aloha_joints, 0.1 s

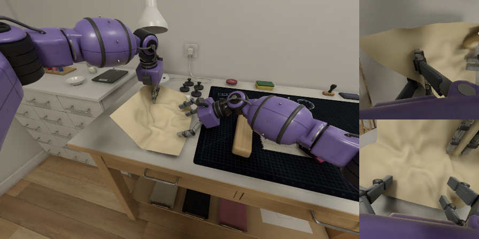R joints 96 43 -65 76 -59 46 -70, 667 147 20, 0 84 -54, 98 11 17, 128. L joints 119 71 -89 74 -87 74 37, 751 295 82, 23 6 -97, 11 -99 -3, 0. Torso joints 392. Camera 196 22 427, 75 21 -63, 26 -96 0
[2.082, 1.232, -1.558, 1.298, -1.512, 1.295, 0.648, 0.00, 1.669, 0.757, -1.135, 1.327, -1.022, 0.795, -1.221, 1.00, 0.392]

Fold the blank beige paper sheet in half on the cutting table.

[1.988, 1.290, -1.482, 1.223, -1.344, 1.228, 0.553, 0.00, 1.666, 0.749, -1.138, 1.314, -1.016, 0.804, -1.220, 1.00, 0.392]
